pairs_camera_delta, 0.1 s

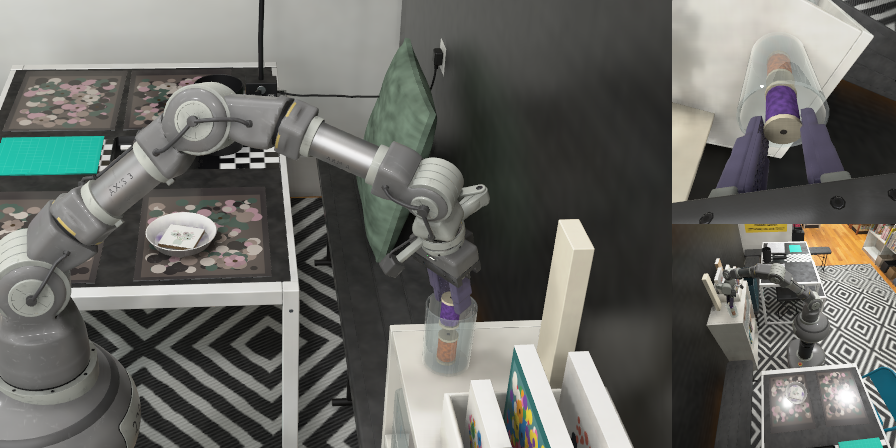R 177 111 1596, 19 71 68, -64 -43 63, 31. Camera 1257, 3 -84 -54

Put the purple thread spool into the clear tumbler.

position x=+0 y=+15 z=+10 grip=-5
